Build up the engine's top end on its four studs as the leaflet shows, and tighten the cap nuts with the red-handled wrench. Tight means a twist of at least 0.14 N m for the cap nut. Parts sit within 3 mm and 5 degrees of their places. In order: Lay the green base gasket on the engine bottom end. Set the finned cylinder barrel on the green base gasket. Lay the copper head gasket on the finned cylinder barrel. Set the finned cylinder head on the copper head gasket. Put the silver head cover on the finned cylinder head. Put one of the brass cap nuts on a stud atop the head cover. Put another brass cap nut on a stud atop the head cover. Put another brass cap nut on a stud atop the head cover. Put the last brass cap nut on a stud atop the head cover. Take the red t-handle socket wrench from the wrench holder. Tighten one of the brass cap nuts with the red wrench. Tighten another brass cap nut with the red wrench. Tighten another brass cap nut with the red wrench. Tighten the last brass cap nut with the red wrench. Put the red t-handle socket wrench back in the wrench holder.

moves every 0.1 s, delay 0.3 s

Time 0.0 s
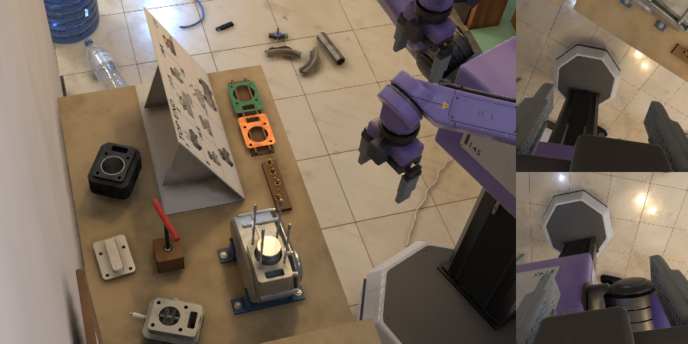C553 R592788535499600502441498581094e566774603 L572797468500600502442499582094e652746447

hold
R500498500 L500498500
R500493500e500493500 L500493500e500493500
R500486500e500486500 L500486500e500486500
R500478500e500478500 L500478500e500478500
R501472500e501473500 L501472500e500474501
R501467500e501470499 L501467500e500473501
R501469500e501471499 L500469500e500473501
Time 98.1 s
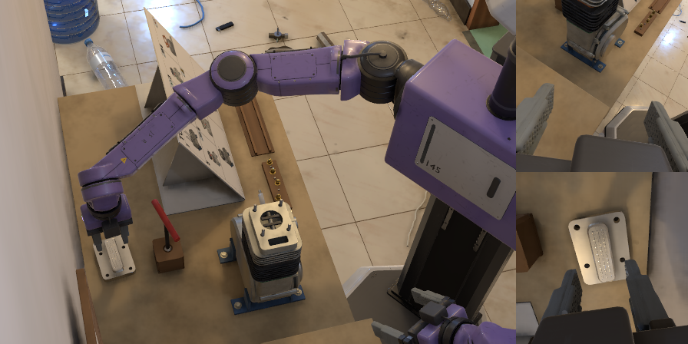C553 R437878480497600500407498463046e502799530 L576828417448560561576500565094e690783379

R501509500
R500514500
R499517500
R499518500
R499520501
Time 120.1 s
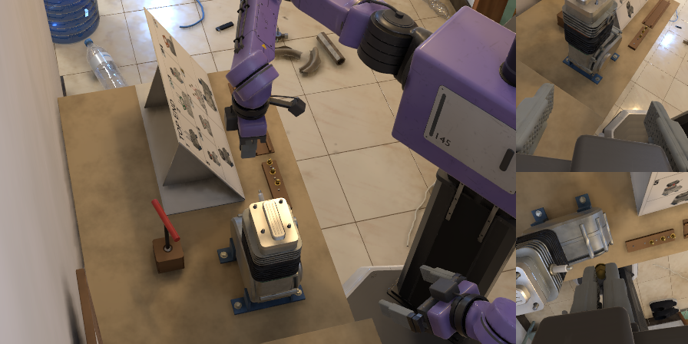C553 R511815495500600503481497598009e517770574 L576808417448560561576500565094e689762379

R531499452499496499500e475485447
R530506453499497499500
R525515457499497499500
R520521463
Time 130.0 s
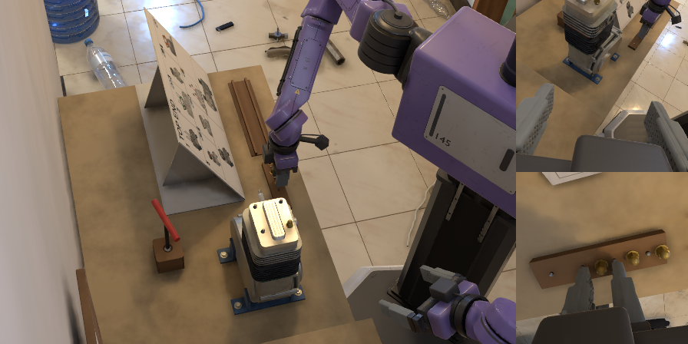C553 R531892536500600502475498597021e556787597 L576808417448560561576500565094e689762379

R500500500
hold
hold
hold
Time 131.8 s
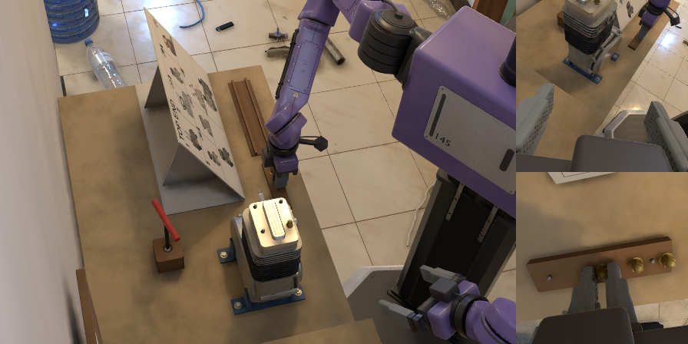C553 R531893536500600502472498596013e555787597 L576808417448560561576500565094e689762379

hold
hold
hold
R500493500
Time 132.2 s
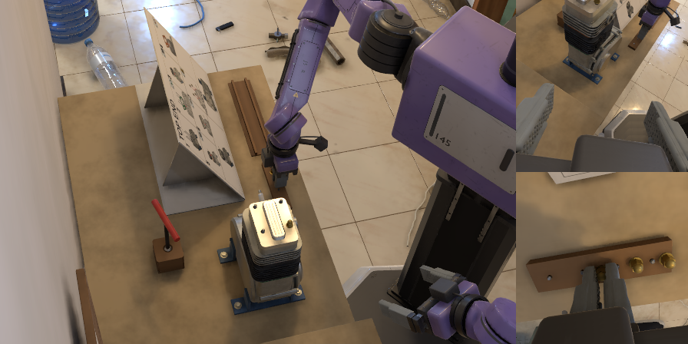C553 R531893536500600502472498596009e555787597 L576808417448560561576500565094e689762379

R499485500
R496472498e506485505
R491461497
R482453495e505482505
R474450494
R467451492
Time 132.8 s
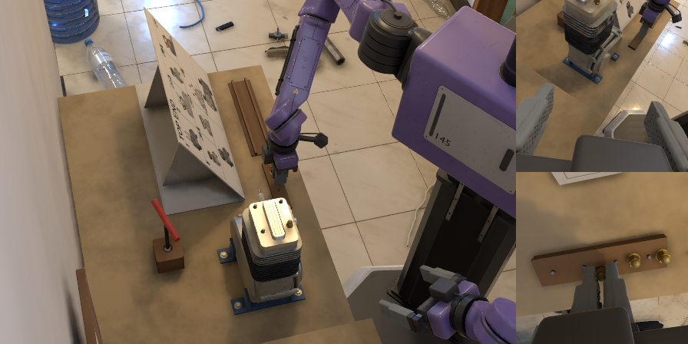C553 R530888536500600502472498596009e556783598 L576808417448560561576500565094e689762379

R464452490
R463452488e485496497
R464452486
R466452483
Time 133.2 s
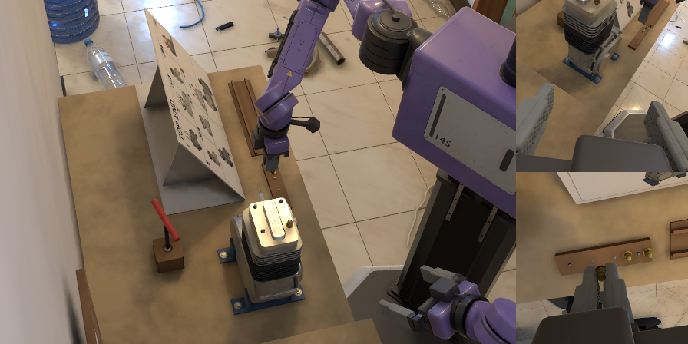C553 R521871533500600502472498596009e555778599 L577808417448560561576500565094e689762379

R470452481
R475451478
R481449475
R488448471
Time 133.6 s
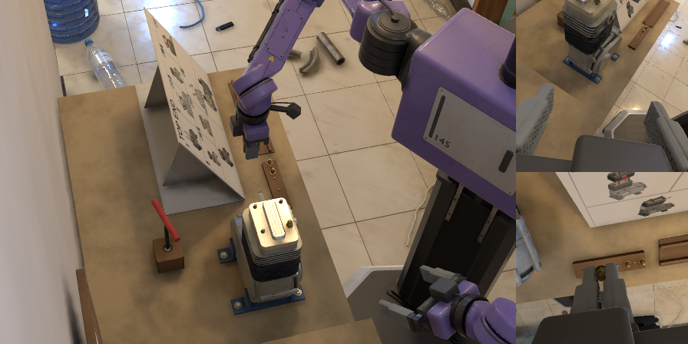C553 R510855528500600502472498596009e549777597 L576808417448560561576500565094e689763379

R493448469
R498449468
R501450467
R506453464
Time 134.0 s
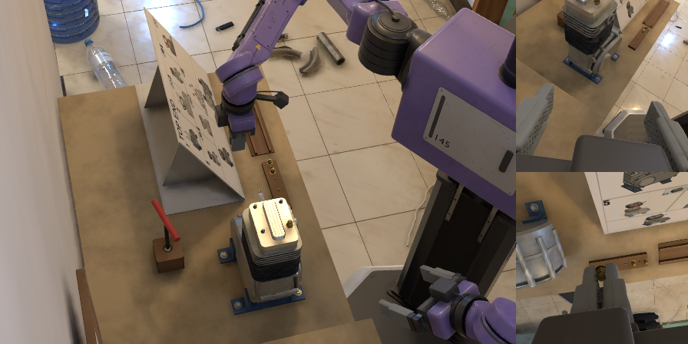C553 R504838520500600502472498596009e540776593 L576808417448560561576500565094e689763379

R509457460
R516465457
R521472454
R527480452500501500500
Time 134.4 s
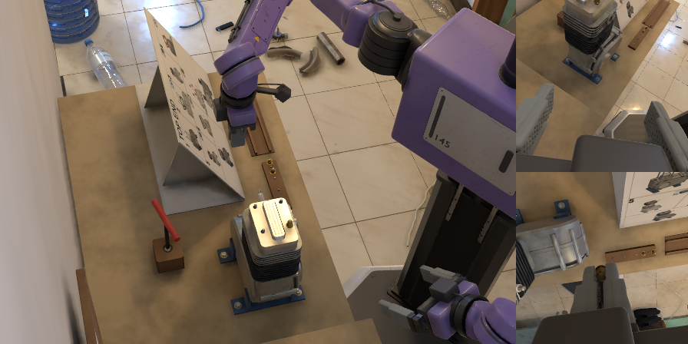C553 R505822509500600502472498596009e529774586 L576808417448560561576500565094e689763379

R530487451
R533495454
R533504459
R531514466
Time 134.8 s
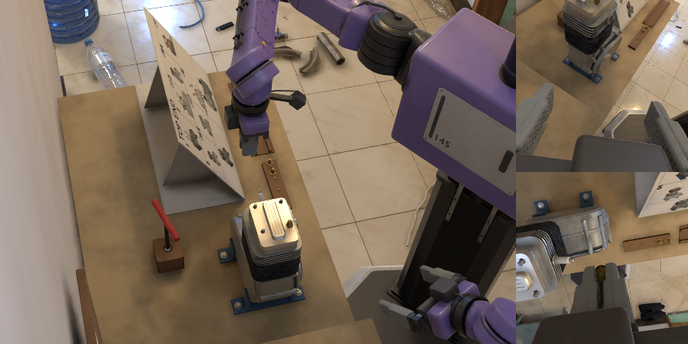C553 R512812493500600503472497596009e516769573 L576808417448560561576500565094e689763379

R526522472
R519522480
R513518487
R507511493
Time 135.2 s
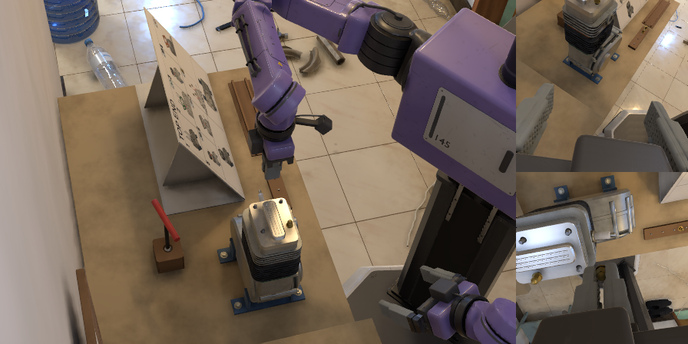C553 R523814480500600503473497596009e508766560 L576808417448560561576500565094e689763379

hold
hold
hold
R500501501
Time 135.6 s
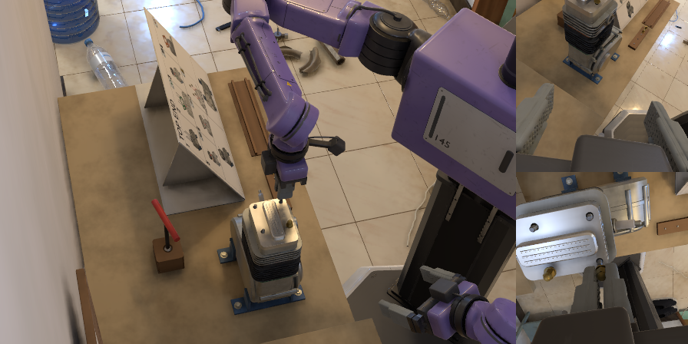C553 R527820476500600503473497596009e506766556 L576808417448560561576500565094e689763379

R500502500
R499504500
R499505500
R499506500
R500505501
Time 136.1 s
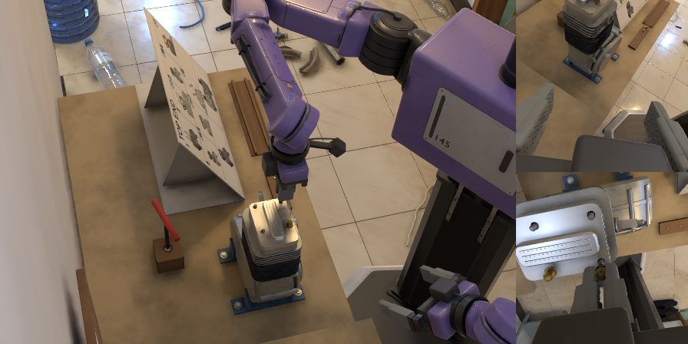C553 R528820476500600502473498596009e506766556 L576808417448560561576500565094e689763379

R501504500
R501503500
R501504499
R500504499
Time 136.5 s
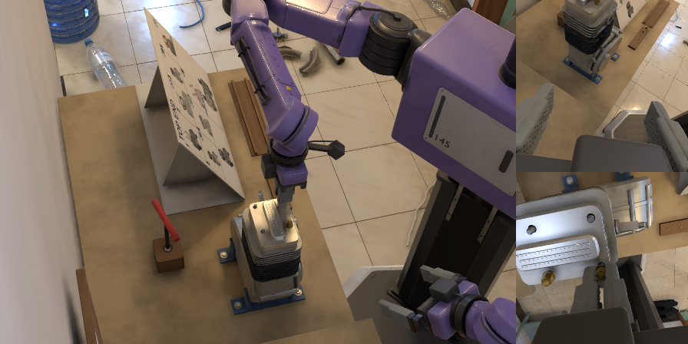C553 R527822476500600502473498596009e506766556 L576808417448560561576500565094e689763379

R500504499
R501504500
hold
hold
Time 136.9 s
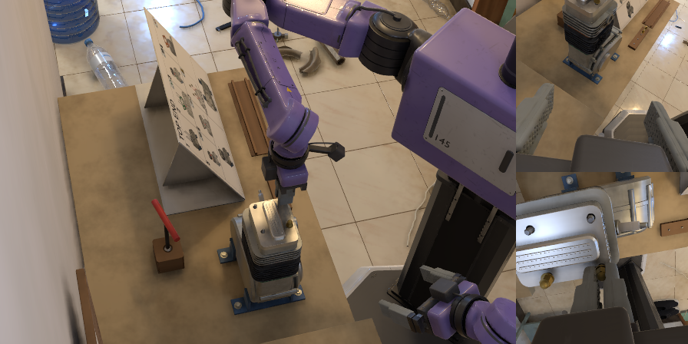C553 R527823476500600503473498596009e506766556 L576808417448560561576500565094e689763379

hold
R501502499500500500514
hold
R501501499
hold
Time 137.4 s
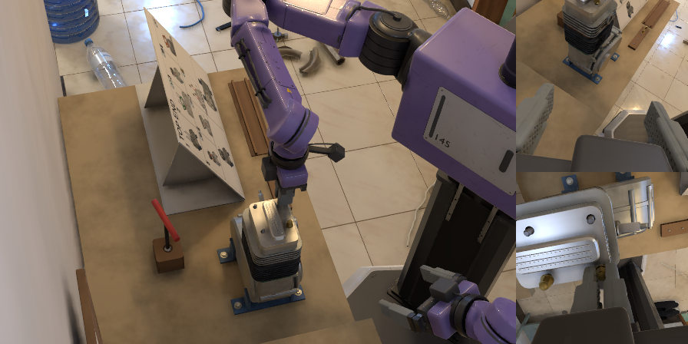C553 R527824476500600502473498596009e506766556 L576808417448560561576500565094e689763379

hold
hold
R500494500
R499487501
R497477504
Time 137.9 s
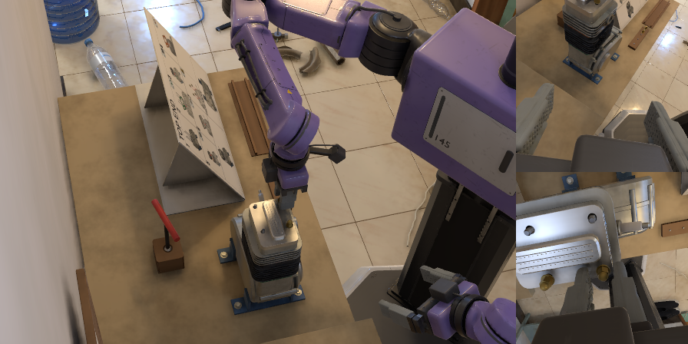C553 R528824475500600502473498596023e506767555 L576808417448560561576500565094e689763379

R493470509
R484470520
R476476531
R470486541
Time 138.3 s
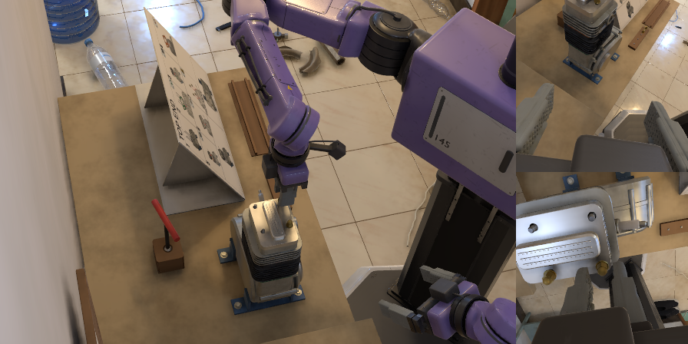C553 R527819476500600502473498596023e507765557 L576808417448560561576500565094e689763379

R470496546501501500500
R471508548
R472517549501502500500e537516541
R473523548
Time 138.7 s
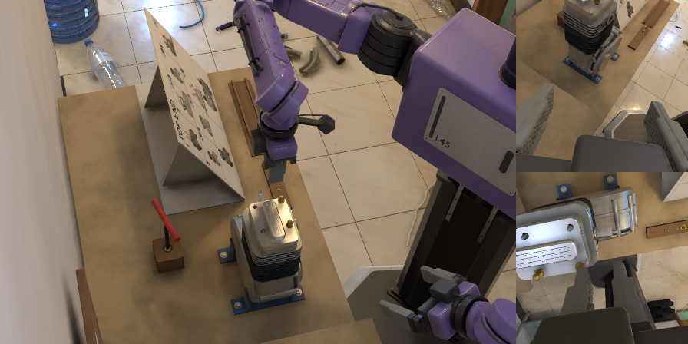C553 R519811486500600502473498596023e514768570 L576808417448560561576500565094e689763379

R475527547
R480531546501501500500
R485536545
R491540544501502500500
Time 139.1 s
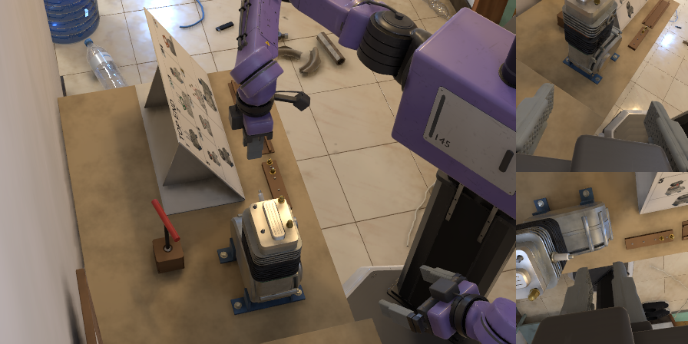C553 R509817502500600502474498597023e527774584 L576808417448560561576500565094e689762379

R495544542
R499546541
R502547540500501501500
R508548536
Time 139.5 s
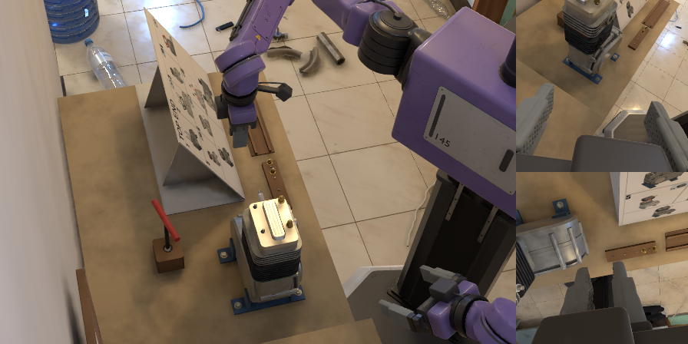C553 R504829516501600502476498597023e540777593 L576808417448560561576500565094e689762379

R514548532500502501500
R521548527e528497508
R525547523e520487506
R528547519501501500500e511483504
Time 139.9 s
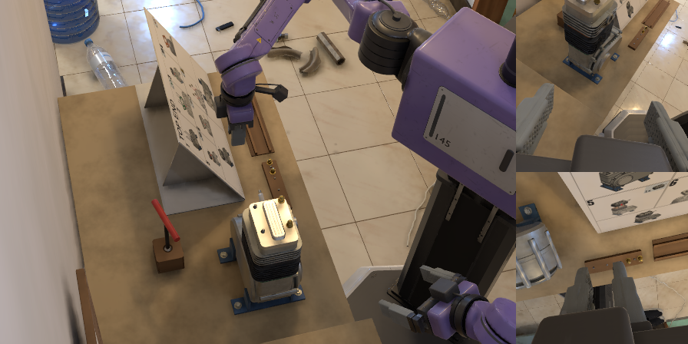C553 R505845529501600502477498597023e552778598 L576808417448560561576500565094e689762379

R528547517500502500500 Le500500500
R527550515e505499501
R527552514
R526551511500501500500
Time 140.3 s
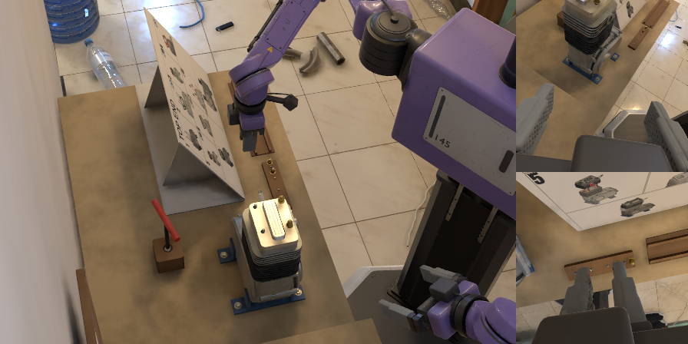C553 R513861537500600503479497598023e558774599 L576807417448560561576500565094e689762379

R524550509e498515498
R519540506
R514528504
R508514503
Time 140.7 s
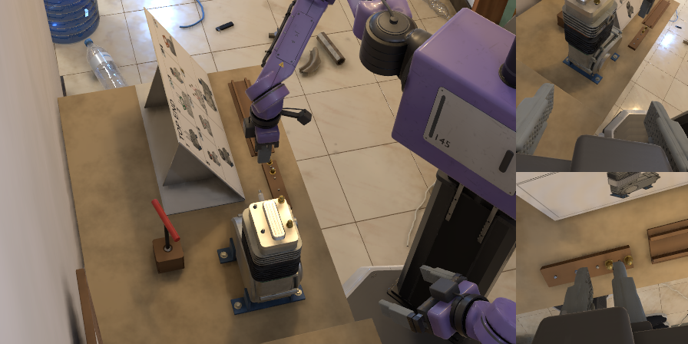C553 R522879542500600503480497598023e557777599 L576808417448560561576500565094e689763379

hold
R501501501
hold
R500500500
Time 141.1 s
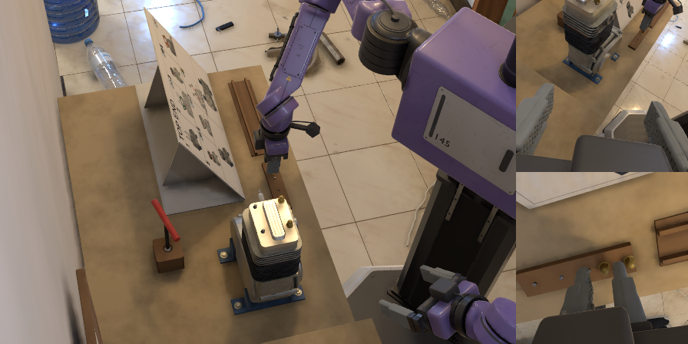C553 R526888544500600503480498598023e557780599 L576808417448560561576500565094e689763379

hold
R500500500500500500497
R499501500500499500500
R498503500500498500500
R497506499500496500500
R497508499500495500500
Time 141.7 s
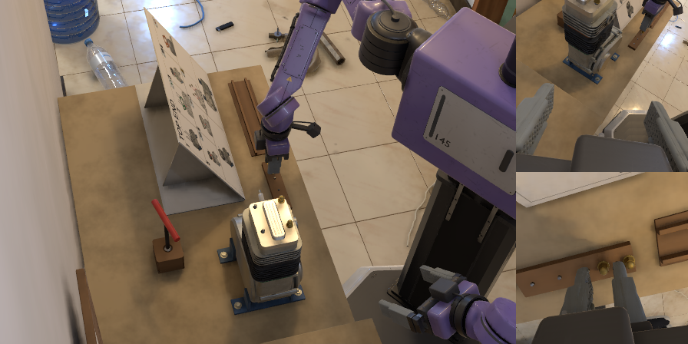C553 R526888544500600503480498598020e557780599 L576808417448560561576500565094e689763379

R498510499500494500500
R499509500500495500503
R500507500500496500500
R501504500500497500497
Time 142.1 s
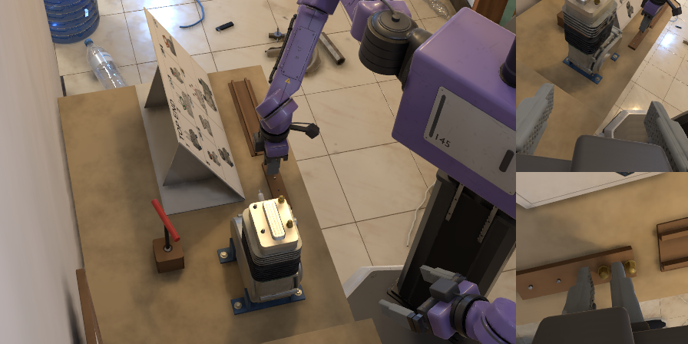C553 R525890543500600503476498597020e555781598 L576808417448560561576500565094e689763379

hold
hold
hold
hold
